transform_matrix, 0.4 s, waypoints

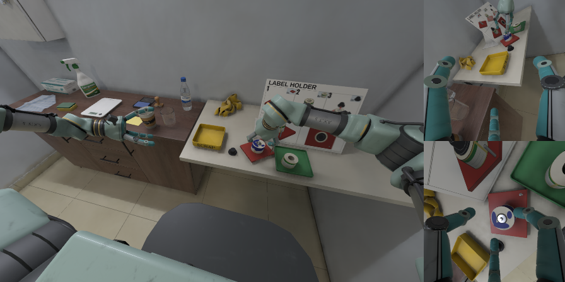R 601 -82 100, 46 0 -89, -89 2 -46, 77, tips 0 -46 146, 40 23 146, -40 23 146. L 464 371 161, 50 -81 -30, -85 -53 1, 142, tips 0 82 147, 71 -41 147, -71 -41 147. Base. Camera 104 22 545, 67 17 -72, 25 -97 0
right matrix: -0.017 -0.887 0.461 0.601 -1.000 0.017 -0.003 -0.082 -0.005 -0.461 -0.887 0.100; gripper: 0.077; thumb: 0.000 -0.046 0.146; index: 0.040 0.023 0.146; middle: -0.040 0.023 0.146
left matrix: 0.165 -0.848 0.504 0.464 -0.253 -0.530 -0.809 0.371 0.953 0.006 -0.302 0.161; gripper: 0.142; thumb: 0.000 0.082 0.147; index: 0.071 -0.041 0.147; middle: -0.071 -0.041 0.147
base: 0.000 0.000 0.000

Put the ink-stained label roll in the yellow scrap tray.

right matrix: -0.016 -0.887 0.461 0.602 -1.000 0.016 -0.004 -0.082 -0.004 -0.461 -0.888 0.042; thumb: 0.000 -0.047 0.146; index: 0.041 0.023 0.147; middle: -0.040 0.024 0.147
left matrix: 0.164 -0.848 0.504 0.463 -0.254 -0.530 -0.809 0.371 0.953 0.005 -0.302 0.161
